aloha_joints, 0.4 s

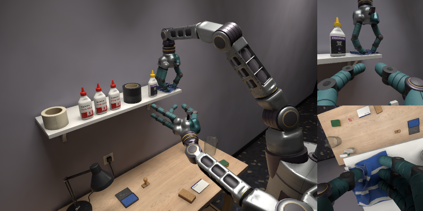R joints 30 21 -73 71 20 82 -81, 117 -911 1602, -5 2 -100, 96 -26 -5, 40, tips 0 -35 231, 37 33 234, 0 33 234, -37 34 234. L joints -7 112 74 85 9 28 -24, 252 -684 1553, -54 -80 26, -83 56 -1, 23, tips 0 27 232, 37 -164 207, 0 -24 234, -37 -164 207. Torso joints 463. Camera 1111 103 2103, -60 -68 -42, -75 66 -1
[-0.123, 1.954, 1.284, 1.489, 0.157, 0.488, -0.418, 0.12, 0.000, 0.027, 0.232, 0.037, -0.164, 0.207, 0.000, -0.024, 0.234, -0.037, -0.164, 0.207, 0.521, 0.365, -1.268, 1.239, 0.348, 1.435, -1.417, 0.20, 0.000, -0.035, 0.231, 0.037, 0.033, 0.234, 0.000, 0.033, 0.234, -0.037, 0.034, 0.234, 0.463]

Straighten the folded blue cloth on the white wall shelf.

[-0.124, 1.954, 1.284, 1.487, 0.157, 0.488, -0.418, 0.12, 0.000, 0.027, 0.232, 0.037, -0.164, 0.207, 0.000, -0.025, 0.234, -0.037, -0.165, 0.207, 0.519, 0.361, -1.267, 1.247, 0.351, 1.425, -1.418, 0.20, 0.000, -0.036, 0.231, 0.037, 0.034, 0.234, 0.000, 0.034, 0.234, -0.037, 0.034, 0.234, 0.463]
